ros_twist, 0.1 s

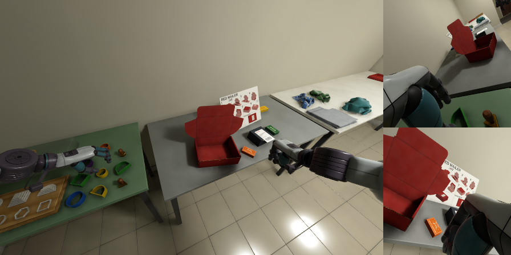R 519 -398 980, 17 -2 -99, 99 0 17, 0, tips 30 54 102, 25 62 154, 8 54 94. L 496 438 965, 19 -16 -97, -74 63 -25, 42, tips 21 -27 153, 30 -90 155, 6 -89 154. Base. Head 0 42. Camera 156 0 1516, 74 0 -67, 0 -100 0

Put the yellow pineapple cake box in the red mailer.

right_twist: {linear: {x: 0.000, y: 0.000, z: 0.000}, angular: {x: 0.00, y: 0.00, z: 0.00}}
right_gripper: {position: 0.051}
right_thumb: {thumb_x: -0.032, thumb_y: -0.277, thumb_z: 0.123}
right_index: {index_x: 0.016, index_y: 0.177, index_z: -0.010}
right_middle: {middle_x: -0.006, middle_y: 0.269, middle_z: 0.202}
left_twist: {linear: {x: 0.000, y: 0.000, z: 0.000}, angular: {x: 0.00, y: 0.00, z: 0.00}}
left_gripper: {position: 0.042}
left_thumb: {thumb_x: 0.000, thumb_y: 0.000, thumb_z: 0.000}
left_index: {index_x: 0.000, index_y: 0.000, index_z: 0.000}
left_middle: {middle_x: 0.000, middle_y: 0.000, middle_z: 0.000}
cmd_vel: {linear: {x: 0.000, y: 0.000}, angular: {z: 0.00}}
head: {pan: 0.00, tilt: 0.00}
